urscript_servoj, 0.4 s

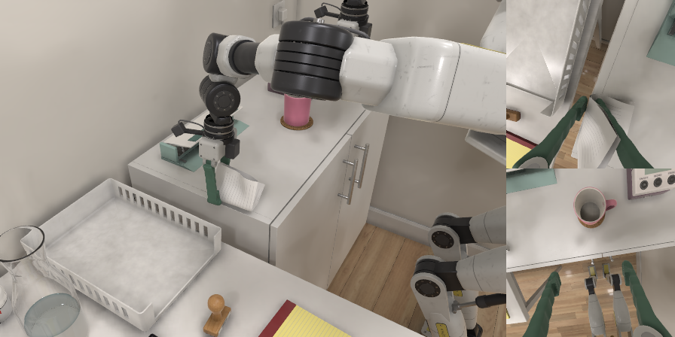R joints 163 -5 -106 91 -70 36 -173, 510 45 983, 0 0 -100, 0 -100 0, 124. L joints 146 40 -126 84 -74 12 -41, 643 445 816, -1 13 -99, 15 -98 -13, 15. Torso joints 290. Camera 170 1058 1469, 42 -68 -60, -85 -52 0
servoj([2.8425, -0.0871, -1.8470, 1.5897, -1.2174, 0.6282, -3.0113]) # right
rq_move(0) # right
servoj([2.5512, 0.6972, -2.1967, 1.4583, -1.2981, 0.2180, -0.7096]) # left
rq_move(225) # left
set_torso([0.290])

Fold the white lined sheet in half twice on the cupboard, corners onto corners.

servoj([2.8419, -0.0866, -1.8477, 1.5887, -1.2171, 0.6285, -3.0129]) # right
servoj([2.5398, 0.6043, -2.2219, 1.4416, -1.3597, 0.1774, -0.6562]) # left
rq_move(237) # left
